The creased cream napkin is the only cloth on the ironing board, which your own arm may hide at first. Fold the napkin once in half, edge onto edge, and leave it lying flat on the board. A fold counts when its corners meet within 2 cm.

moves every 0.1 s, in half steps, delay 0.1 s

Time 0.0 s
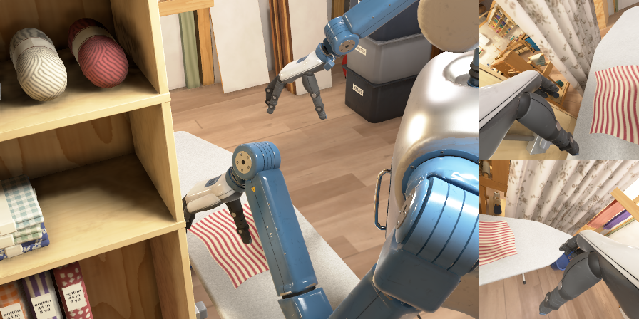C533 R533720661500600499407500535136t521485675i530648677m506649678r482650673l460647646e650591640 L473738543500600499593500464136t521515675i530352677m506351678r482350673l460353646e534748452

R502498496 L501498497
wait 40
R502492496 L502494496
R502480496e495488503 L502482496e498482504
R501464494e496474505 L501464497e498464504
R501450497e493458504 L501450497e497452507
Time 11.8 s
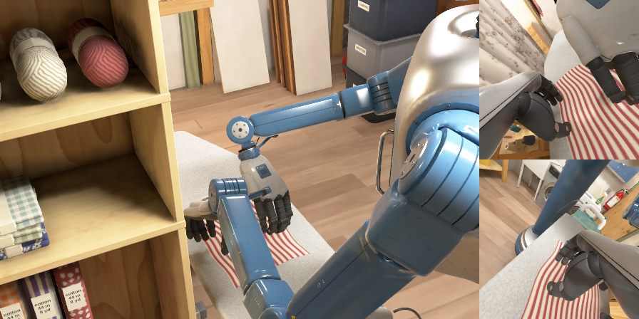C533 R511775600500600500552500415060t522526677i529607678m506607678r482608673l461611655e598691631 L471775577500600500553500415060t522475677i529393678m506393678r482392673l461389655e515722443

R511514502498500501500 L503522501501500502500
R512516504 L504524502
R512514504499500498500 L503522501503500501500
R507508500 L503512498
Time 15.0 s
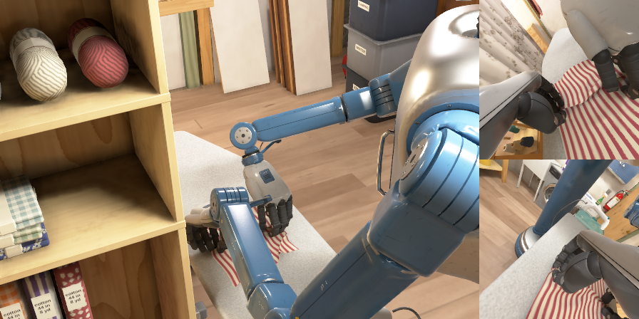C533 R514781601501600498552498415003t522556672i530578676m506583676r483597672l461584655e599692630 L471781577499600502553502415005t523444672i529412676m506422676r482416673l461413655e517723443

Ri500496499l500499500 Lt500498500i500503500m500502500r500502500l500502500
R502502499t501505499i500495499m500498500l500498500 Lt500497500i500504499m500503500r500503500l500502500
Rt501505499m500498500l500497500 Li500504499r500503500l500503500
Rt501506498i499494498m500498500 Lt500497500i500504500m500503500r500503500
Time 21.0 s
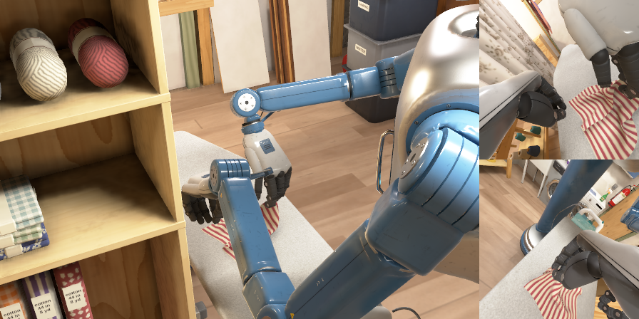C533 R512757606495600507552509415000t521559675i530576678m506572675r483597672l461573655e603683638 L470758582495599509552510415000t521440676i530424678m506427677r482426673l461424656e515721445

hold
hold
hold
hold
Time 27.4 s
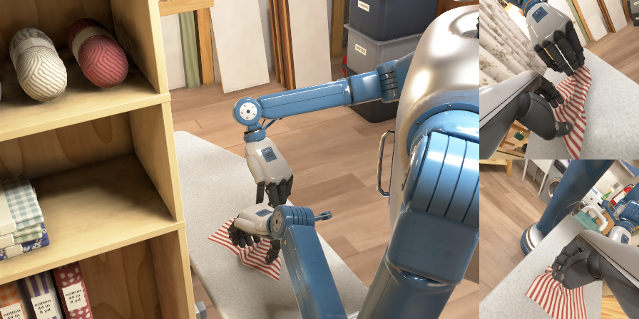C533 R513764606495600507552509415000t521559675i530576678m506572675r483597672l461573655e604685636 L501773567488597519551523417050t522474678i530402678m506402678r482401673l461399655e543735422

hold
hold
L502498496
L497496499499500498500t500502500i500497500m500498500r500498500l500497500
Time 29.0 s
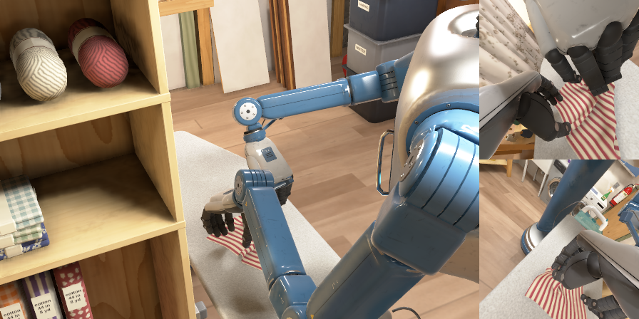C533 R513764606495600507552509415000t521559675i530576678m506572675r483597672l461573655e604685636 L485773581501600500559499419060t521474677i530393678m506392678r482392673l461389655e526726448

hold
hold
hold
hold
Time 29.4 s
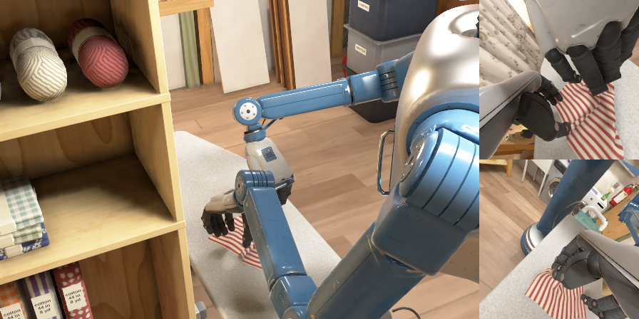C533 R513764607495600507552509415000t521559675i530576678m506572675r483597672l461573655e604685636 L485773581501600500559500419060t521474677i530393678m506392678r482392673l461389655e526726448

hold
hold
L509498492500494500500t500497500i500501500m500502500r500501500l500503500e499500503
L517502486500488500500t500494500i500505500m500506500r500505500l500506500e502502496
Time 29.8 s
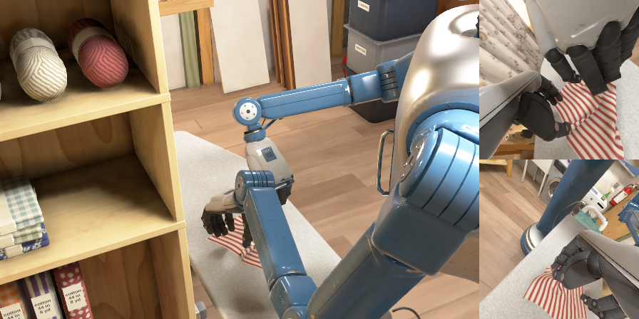C533 R513764607495600507552509415000t521559675i530576678m506572675r483597672l461573655e604685636 L485773581501600500559500419060t521474677i530393678m506392678r482392673l461389655e526726448

L527506483500482500500t500494500l500506500e505504492
L528510480500478500500i500505500m500505500r500505500e516506495
L524512485498482501500t500497500i500501500m500501500
L517514489498486501500t501492498i500504499m500502499
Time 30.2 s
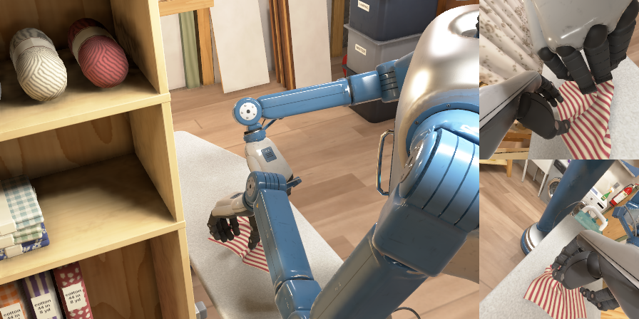C533 R513764606495600507552509415000t521559675i530576678m506572675r483597672l461573655e604685636 L490775578501600501569500427048t521468677i530398678m506399678r482398673l461395655e529728445

Lt500499500i500501500m500501500
L502502496t500502500i500501500
L501498497500500500500
hold
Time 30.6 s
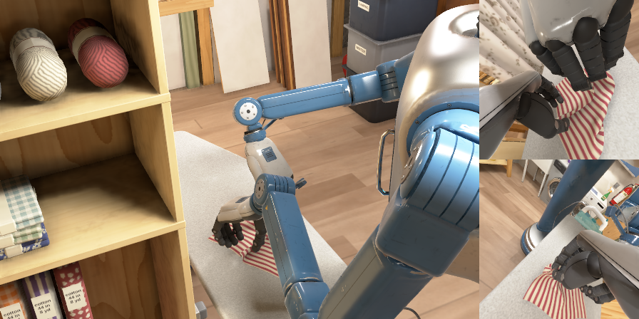C533 R513764606495600507552509415000t521559675i530576678m506572675r483597672l461573655e604685636 L492777577500600500573500432044t521465676i530400678m506400678r482399673l461396655e532729445

hold
L502498499
L502506499
L502512499501500502500
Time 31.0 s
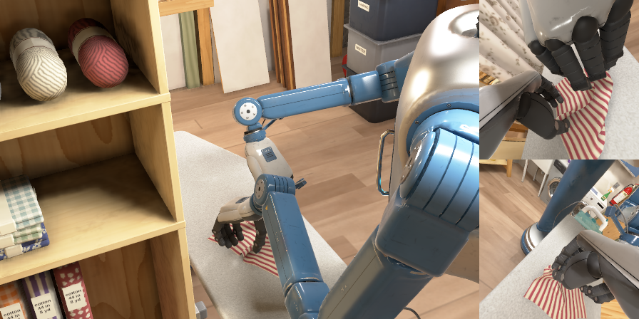C533 R513764606495600507552509415000t521559675i530576678m506572675r483597672l461573655e604685636 L492777577500600500573500432046t521467676i530400678m506400678r482399673l461396655e532729445

L501516497
L502514496
L502510496501500502500
L501506497
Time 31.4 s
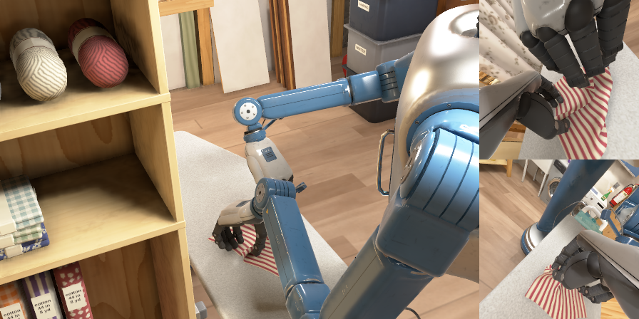C533 R513764606495600507552509415000t521559675i530576678m506572675r483597672l461573655e604685636 L492780577500600500573500432046t521467676i530400678m506400678r482399673l461396655e533729445

hold
hold
L502504496m500499500
Lt501499500i500501500m500502500r500502500l500503500
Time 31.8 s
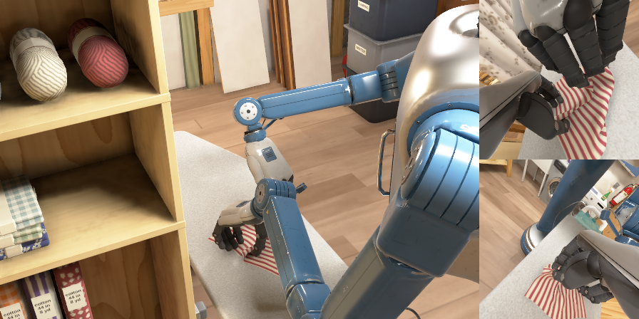C533 R513764606495600507552509415000t521559675i530576678m506572675r483597672l461573655e604685636 L492780577500600500573501432046t521467676i530400678m506400678r482399673l461396655e533729445

Lt500496500i500504500m500505500r500505500l500505500
L501502497r500505500l500505500
Li500499500m500505500r500505500l500505500
Lt501496500m500505500r500505500l500505500
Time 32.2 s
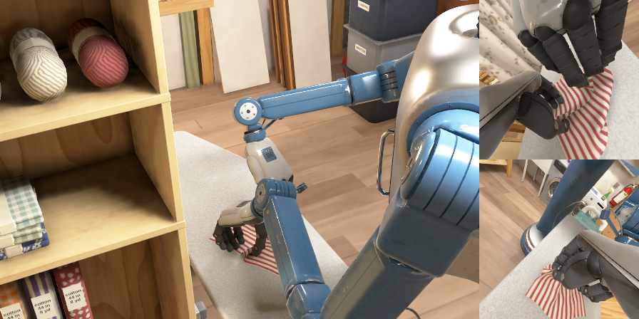C533 R513764606495600507552509415000t521559675i530576678m506572675r483597672l461573655e604685636 L492780577500600500573501432041t521466676i530403678m506404678r482403673l461400655e533729445

Lt501495500m500505500r500505500l500505500
Lt501499500m500505500r500505500l500505500
Lm500505500r500505500l500505500
Lm500505500r500505500l500504500
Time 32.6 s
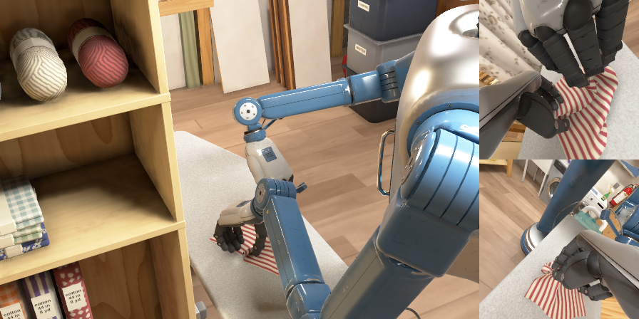C533 R513764606495600507553509415000t521559675i530576678m506572675r483597672l461573655e603685636 L492780577500600500573500432039t521465677i530400678m506410678r482410673l461406655e533729445

Lm500506500r500505500l500504500
Lm500506500r500505500l500504500
Lm500506500r500505500l500504500
Lm500506500r500505500l500504500
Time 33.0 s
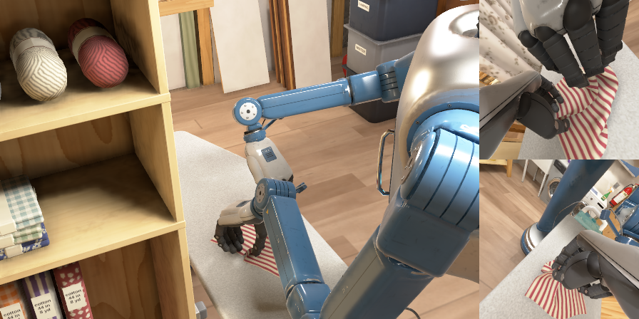C533 R513764606495600507552509415000t521559675i530576678m506572675r483597672l461573655e603685636 L492780577500600500573501432036t521466677i530400678m506417678r482416673l461412655e533729445

Lm500506499r500505500l500504500
Lm500506499r500505500l500504500
Lm500505500r500505500l500504500
Lm500504500r500505500l500504500
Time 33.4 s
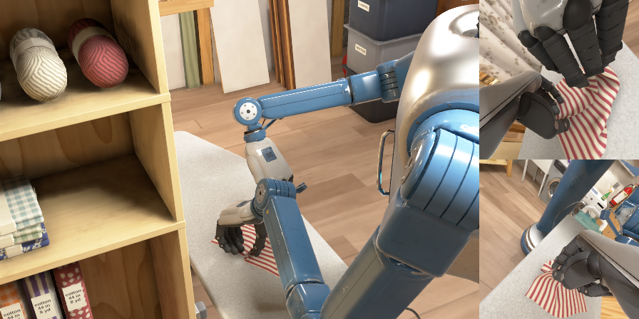C533 R513764606495600507552509415000t521559675i530576678m506572675r483597672l461573655e604685636 L492780577499600500573501432032t521466677i530400678m506425678r482423673l461417655e533729445

Lt501496500m500499500r500499500l500500501
Lt501489499i500504500m500501499r500493500l500496500
Lt502482497i500507499m500502499
Lt502479495i499510498m500505498r500497500l500498500
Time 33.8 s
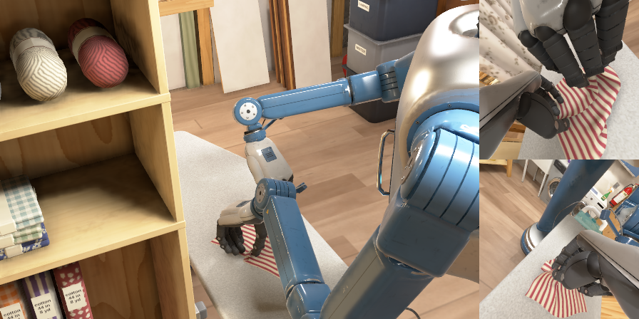C533 R513764606495600507552509415000t521559675i530576678m506572675r483597672l461573655e604685636 L492780577500600500573500432028t521464677i530401678m506427678r482423673l460418655e533729445

Lt501484496i499508498m501505498r500501500l500502500
L502500496i500505499m501505499r500503500
Lt500495499i500504500l501503500
Lt500495499r500502500
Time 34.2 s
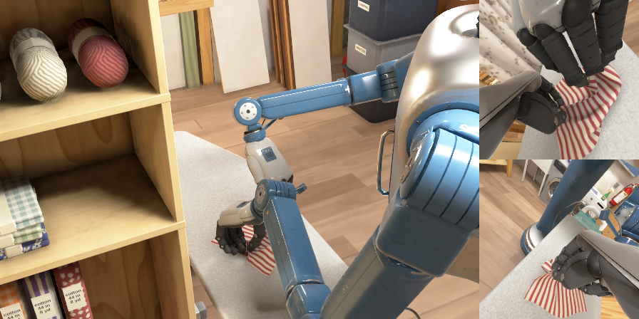C533 R513764607495600507552509415000t521559675i530576678m506572675r483597672l461573655e604685636 L492781577499600501573501432002t523445673i529412676m506431676r482421673l460418655e533729445

Lt500494499i500502500m500504499r500502500l500502500
Li500503500r500503500l500503500
Lt499494498
Lt499493498i500503499r500503500l500503500
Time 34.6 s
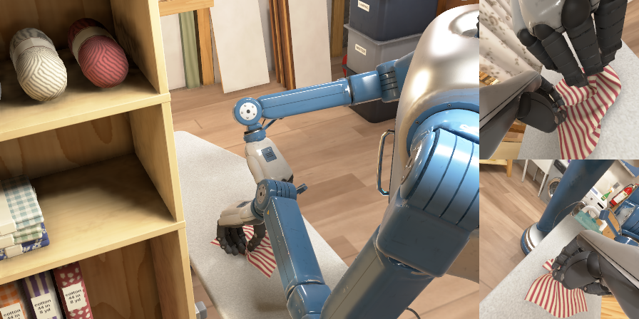C533 R513764606495600507552509415000t521559675i530576678m506572675r483597672l461573655e604685636 L492781577499600501573501432000t524443673i529414676m506432677r482424673l461421655e533729445

R501494497 L501496494
R501490497 L500488496502502499500
R501486497503500501500 L499478498503504501500i500501500
R501482497 L497466499504506502500
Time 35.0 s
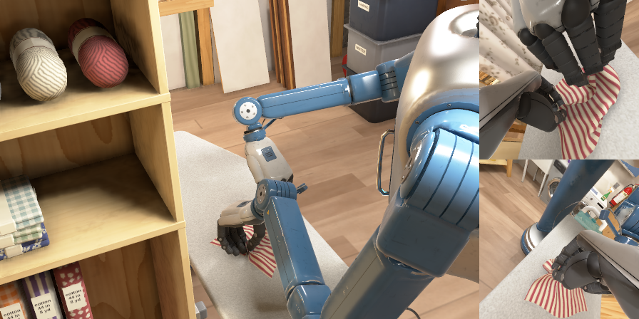C533 R513763606495600507552509415000t521559675i530576678m506572675r483597672l461573655e604685636 L492780577499600501573501432000t524442673i529417675m506431678r482427673l461424655e533729444

R500476496 L496458500504508502500l500501500
R498472497 L491454501504508502500r500501500
R498468497503500501500 L484446505504510502500
R498466497 L479440508505512504500
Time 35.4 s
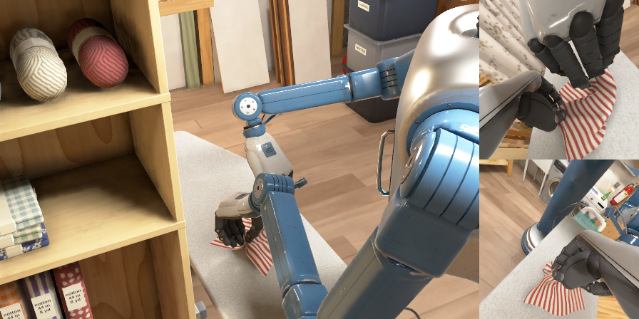C533 R513759606494600508552510415000t521559675i530576678m506572675r483597672l461573655e604683637 L491772577497600504569505428000t524441673i529417676m506431678r482427673l461425655e530729443

R498464497503500501500 L474438512505512504500
R498464497503502501500 L473442513505510504500e455480512
R498462497504502502500 L470442512505510504500
R498464497 L470444512505512504500
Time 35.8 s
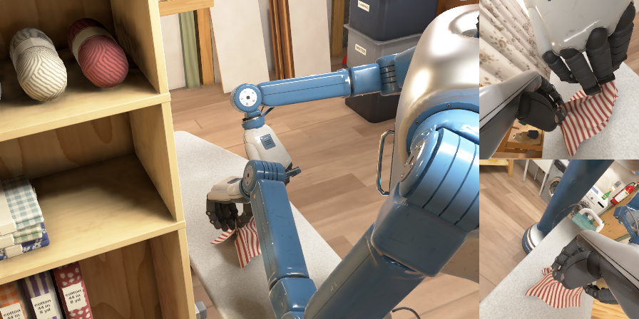C533 R512752606494599510552512415000t521559675i530576678m506572675r483597672l461573655e603681639 L485760581495600507563509423000t524441673i529417676m506431678r482428673l461425655e523726444

R499464498503500501500 L470446512506512501500
R501464497503500501500 L473446513506512501500
R501470497503500501500 L478450510505510504500
R501476497 L486458504504508502500
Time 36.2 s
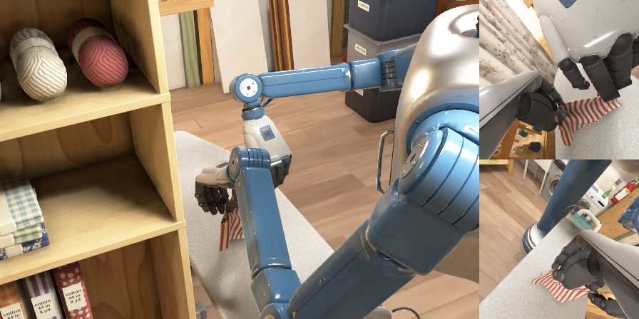C533 R511744607492599513551515416000t521559675i530576678m506572675r483597672l461573655e603679640 L478749584493599511556513418000t525441673i529417676m506431678r482428673l461425655e515721446

R501482497 L493470500503504501500
R501486497 L499480498503502501500
L502490499
hold
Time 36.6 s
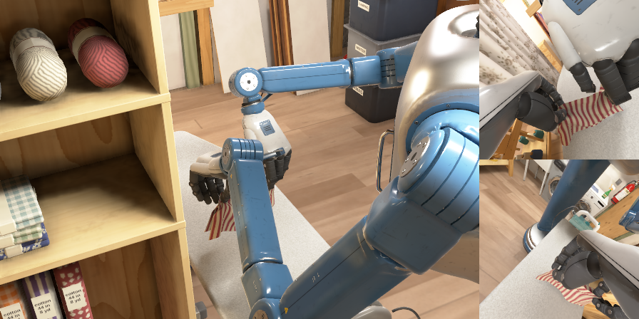C533 R511741607492599513552515416000t521559675i530576678m506572675r483597672l461573655e603677641 L476742585492599513552515416000t525441673i529417676m506431678r482428673l461425655e511719446

hold
L502498496
R501498497503500501500
hold
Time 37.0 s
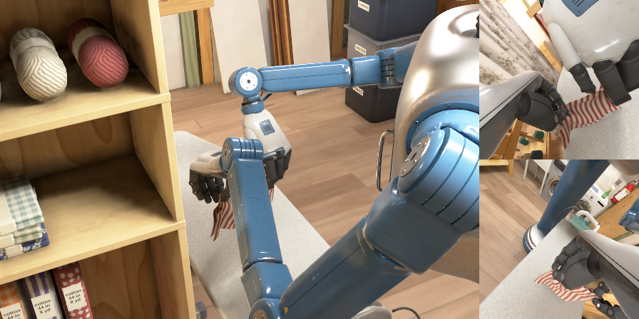C533 R511741607492599513552515416000t521559675i530576678m506572675r483597672l461573655e603677641 L476742585492599513552515416000t525441673i529417676m506431678r482428673l461425655e511719446

hold
hold
Li500501500
hold
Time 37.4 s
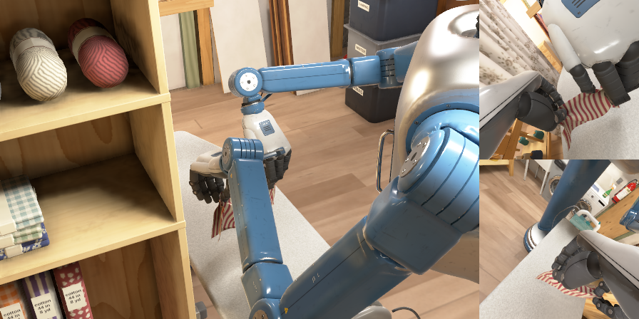C533 R511741607492599514551516416000t521559675i530576678m506572675r483597672l461573655e603677641 L476742585492599513552515416000t525441673i529417676m506431678r482428673l461425655e511719446

R502500496 L502502496
R505510492 L503510493501502502500t498495499
R507524488501500502500 L505524490
R510538482502500503500 L510538482504500502500
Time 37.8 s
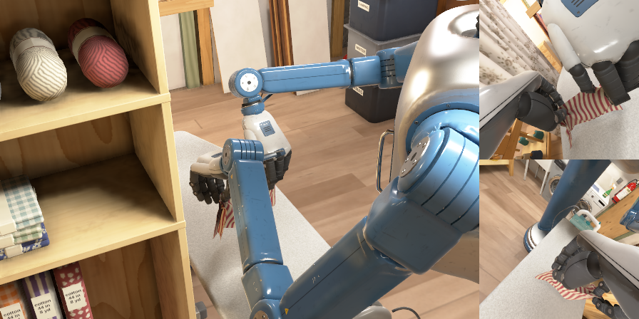C533 R511742606492599514551516416000t521559675i530576678m506572675r483597672l461573655e603678641 L476743585492599514552516416000t525440673i529417676m506431678r482428673l461425655e512720445

R514546474504500502500 L514548474t498495498i500502499r500501500l500501500
R521552465504500502500 L518554465504500502500
R525552461505500504500 L524554459507500503500
R529552456505500504500 L527554454i500502500e528522444
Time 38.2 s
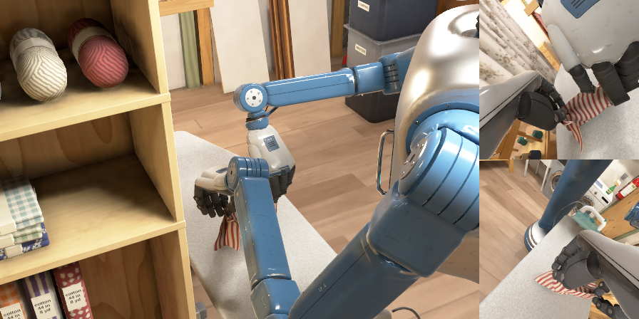C533 R514752602491598516551519416000t521559675i530576678m506572675r483597672l461573655e606681639 L479753581491598516551518416000t525440673i529417676m506431678r482428673l461426655e516724438

R531548452505498504500 L531548452505500504500e528518444
R531544449504498502500 L530544450505500504500e530516443
R532540446504500502500 L532544446506500501500e533516441
R533536443504500502500 L533540443506500501500e535514440
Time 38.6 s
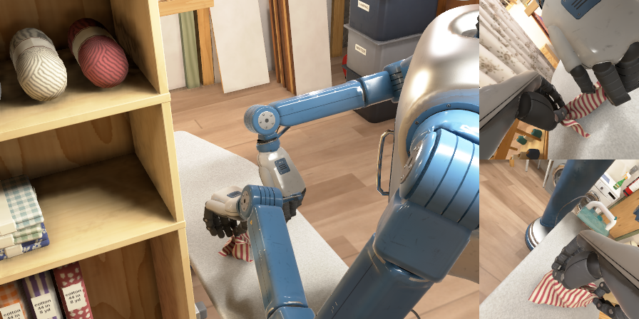C533 R520763593489597520551523417000t521559675i530576678m506572675r483597672l461573655e610686636 L485764571488597519551523417000t525439673i530417676m506431678r482429673l461426655e524728425

R536534441503500505500 L533536441504500502500e537512439
R536530441503500505500 L536532441504500502500e537508439
R539528439504500502500 L536530441504500502500e537506439
R538526437504500502500 L537528439504500502500e538504437
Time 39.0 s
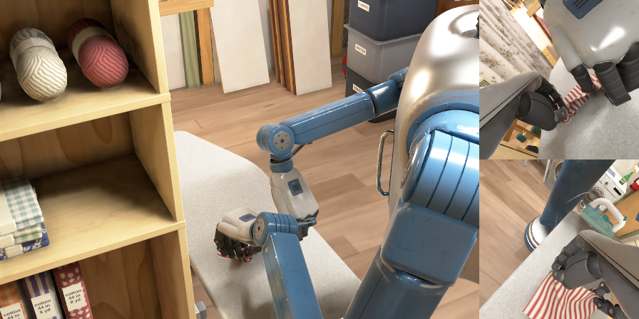C533 R527771581486596524550527418000t521559675i530576678m506572675r483597672l461573655e614690633 L492772560487596523550526418000t525439673i530417676m506431678r482429673l461426655e532731411

R534522442504500502500 L534524442504500502500e536502441
R531516449 L530518450504500502500e528500451
R524510459501498502500 L522512460e521498463
R518508472 L515508471501498502500e514498477
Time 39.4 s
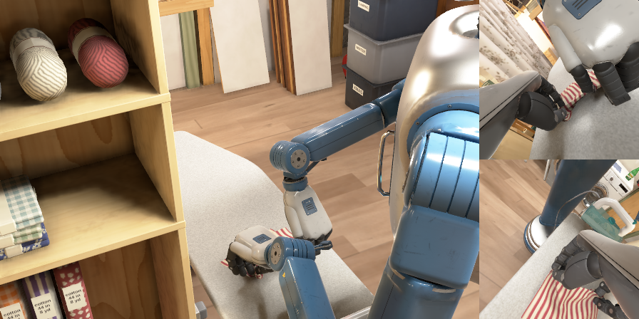C533 R534776570485595527550530419000t521559675i530576678m506572675r483597672l461573655e617694630 L499777548485595526550530419000t525440673i530418676m506431678r482429673l461426655e541732398

R510504482 L511506484e507498488
L505502492500500500500e499500498
hold
L501498497
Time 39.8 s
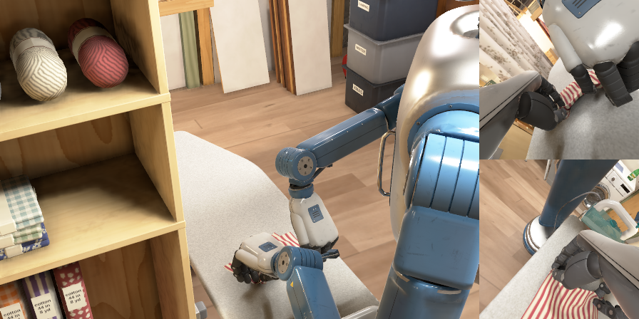C533 R536777566484595527550531419000t521559675i530576678m506572675r483597672l461573655e617696629 L501778544484595527550531419000t525440673i530418676m506431678r482429673l461426655e543731394

hold
hold
hold
R501498497501500502500
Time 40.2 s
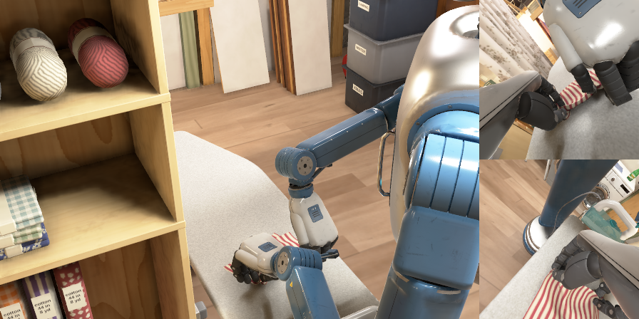C533 R536777566484595526550531419000t521559675i530576678m506572675r483597672l461573655e617696629 L501778544484595527550531419000t525440673i530418676m506431678r482429673l461426655e543731394

Rt501506498i499493497m500503501r500498501l500504500 Lt498499500i500501500m500500498r500496500l500497500
Rt501496500i499503499m500510502r500494501l500509500 Lt497507502i500498501m500490499r500489500l500491500
Rt500488502i499510500m500514502r500492501l500513500 Lt497514503i500496501m500486500r500486500l500486500
Rt501486502i500511500m500512501r500493500l500508499 Lt497515503i500496501m500484501r500489500
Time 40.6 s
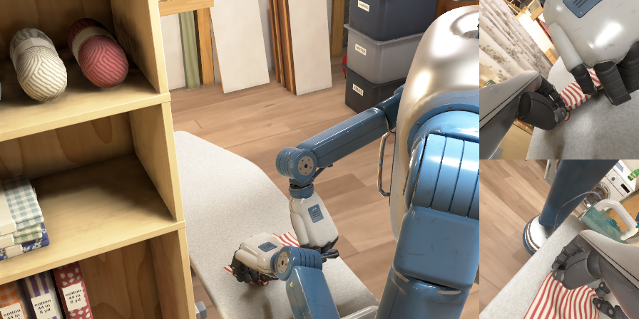C533 R536777566484595527550531419000t521559675i530577678m506576676r483595673l461577655e618696629 L501778544484595527550531419000t524440673i530417677m506428677r482424673l461422655e543731394

Rm500506501l500509500 Lr500493500l500492500
Rt500497501i500503500 Lr500497500
Lt500501500m500499500
R502496496t500499500m500501500r500501500l500503500 Lt500501500i500498500m500499500r500498500l500498500
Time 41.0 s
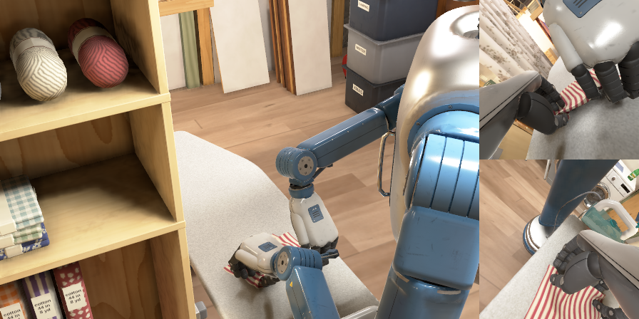C533 R536777566484595527550531419021t522545677i530588678m506587678r483588673l461589655e618696629 L501778544484595527550531419020t521455676i530413678m506413678r482412673l461410655e543731394

R506492491t500496500i500504500m500505500r500505500l500505500 L505494492t500504500i500495500m500495500r500495500l500495500
R509486485499500498500t500492500i500507500m500508500r500508500l500508500 L507488486499500498500t500508500i500492500m500492500r500492500l500492500
R511472481496500498500t500490500i500510500m500510500r500510500l500510500 L512478478496500498500t500510500i500490500m500490500r500490500l500490500
R513456482495500496500t500489500i500511500m500510500r500510500l500511500 L513468475493500497500t500511500i500489500m500490500r500490500l500490500
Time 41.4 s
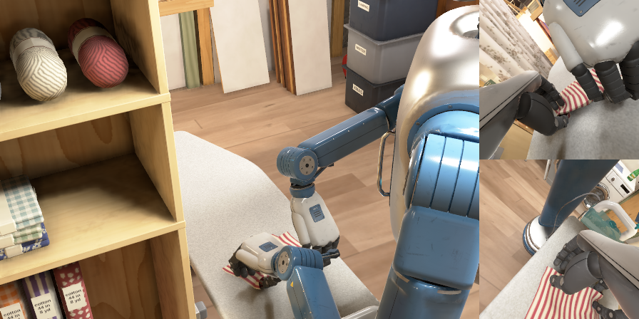C533 R537776565484595526550531419029t521541677i530591678m506592678r483593673l461595655e618696629 L502777543485595526550530419029t521459676i530408678m506408678r482407673l461404655e543731393

R508438495493500497500t500489500i500511500m500511500r500510500l500511500 L513452475493500497500t500511500i500489500m500489500r500489500l500490500
R502424511492502495500t500491500i500509500m500509500r500509500l500508500 L509440477492500495500t500509500i500492500m500492500r500492500l500492500
R495422529492502495500r500505500l500505500 L504432481491500494500
R486426542491500494500 L498430485491502494500
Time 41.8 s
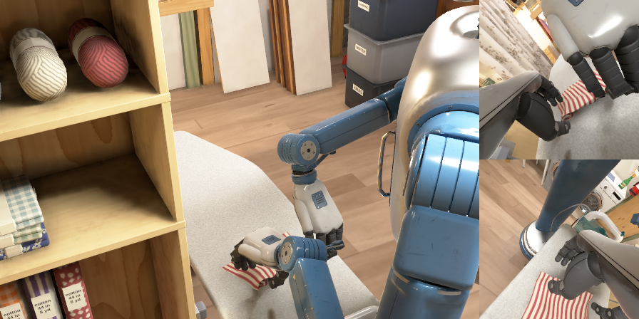C533 R539764563486597522551526418056t521528677i530605678m506605678r482606673l461609655e618691632 L504768538487597522551526418056t521472676i530395678m506394678r482394673l461391655e541730390

R482434554493500493500 L492428488490502495500
R480440558493500493500 L488428493490500495500e447490529
R479444561494500494500 L483428496491500494500e444490536
R479446561494502494500 L480430499491502494500
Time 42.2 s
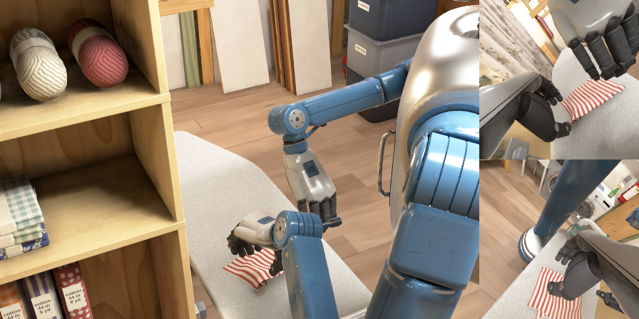C533 R536750574490598515552518416060t521526677i530607678m506607678r482608673l461611655e617682638 L503754536490598516552519417060t521474676i530393678m506393678r482392673l461389655e533728393

R483458551497502495500 L484444501492502495500
R487472535498500497500 L488462500493500497500
R494488516 L497480499
R499494503
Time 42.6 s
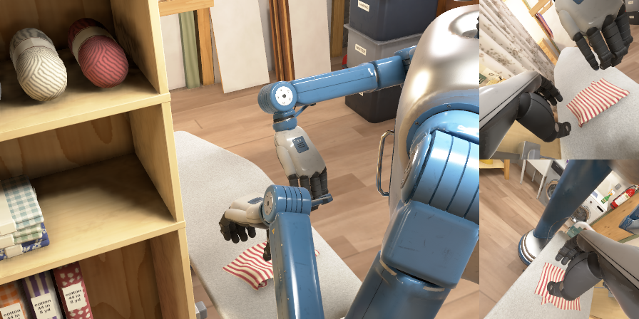C533 R532741584493599511552513416060t521526677i530607678m506607678r482608673l461611655e617677642 L499743536494599511552513416060t521474676i530393678m506393678r482392673l461389655e525727400

hold
hold
hold
hold
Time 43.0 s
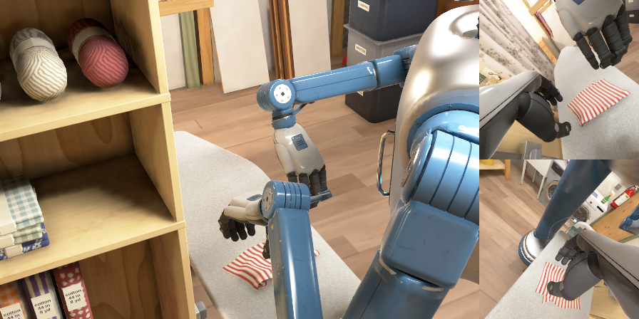C533 R532741585493599511552513416060t521526677i530607678m506607678r482608673l461611655e616677642 L499742536494599511552512415060t521474676i530393678m506393678r482392673l461389655e524727401

hold
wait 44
R498506497499500498500t500505500i500496500m500496500r500496500l500497500 L496506505500498500500t500496500i500502500m500504500r500504500l500503500
R494518494496498498500i500499500m500499500r500495500l500495500 L489514516499496498500t500495500i500504500m500505500r500505500l500505500
R490532492496496498500t501510498i500496499m500498499 L483526530496494498500
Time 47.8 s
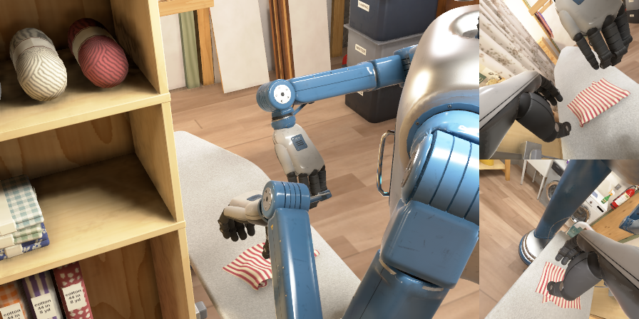C533 R531741585494599511552513416059t521527677i530606678m506607678r482607673l461610655e616677642 L499742537494599511552512416058t521474676i530394678m506394678r482393673l461390655e524727401

R487544491495494496500t500501500i500498500m500497500l500499500 L478534540495492496500i500500501m500501500
R485554488495494496500t500504500i500498500m500498500l500499500 L475544547494490494500t500493499i500502500m500501499
R484560489493494497500t500508499i500496500m500497500 L472550549494488494500t500499500i500502500m500500499
R486562490492494495500t500499500i501500500m500499500 L473558546493488497500t500497500i500503500m500501500
